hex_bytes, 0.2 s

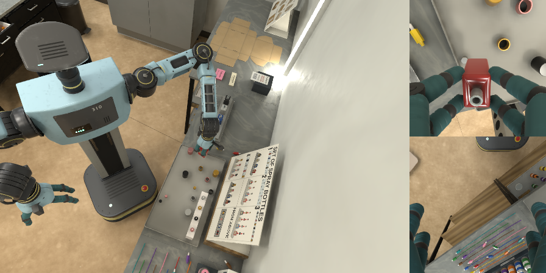R -369 799 189, 0 100 0, 85 0 52, 112, tips 19 -66 131, 19 66 131, -19 66 131, -19 -66 131. L 133 1076 553, 0 100 0, -59 0 -81, 24, tips 19 19 131, 19 -22 131, -19 -21 131, -19 19 131. Base. Camera 1198, 11 86 50, 99 -13 0

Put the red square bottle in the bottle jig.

7FF8048008008008000008008008008008008008008008008008008006FE5758177E880AC4CEB2800800800800800800800800800800800800800800800
